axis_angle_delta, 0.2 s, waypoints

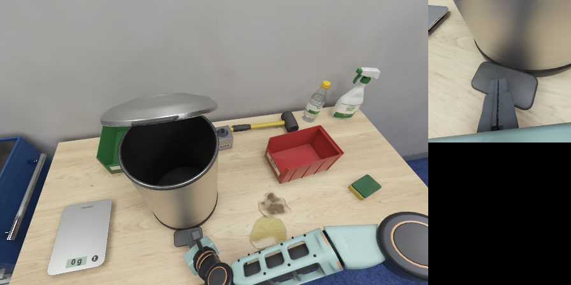R 571 556 27, 69 39 -61, 50 -87 0, 0. Camera 397 495 749, 59 -11 -80, -18 -98 0

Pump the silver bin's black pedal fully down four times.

position: -0.1 0.0 -2.4; rotation: -0.54 0.84 0.10 0.9; gripper: 0.0
